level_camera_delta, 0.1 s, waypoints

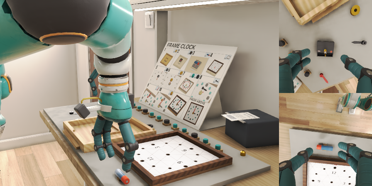R -53 272 582, 0 100 0, -62 0 79, 57, tips 0 -38 145, 12 37 146, -12 37 146. L -126 245 1096, -1 100 0, -100 -1 8, 70, tips 0 44 146, 12 -43 147, -12 -43 147. Base. Camera 337, 0 22 97, 100 1 0

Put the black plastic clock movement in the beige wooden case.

R500500500500501500501t500500500i500501500m500501500 L500500500500500500501t500500500i500500500m500500500 B500500500
